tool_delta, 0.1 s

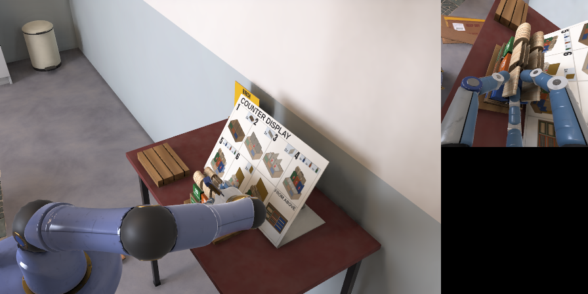R -1 879 893, -30 58 76, 92 -4 40, 20, tips 0 -17 147, 17 9 146, -16 10 147. Base. Camera 1812, 0 61 79, 100 -1 0

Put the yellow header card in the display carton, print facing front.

R522502485t500500500i500500500m499500500 B500500500
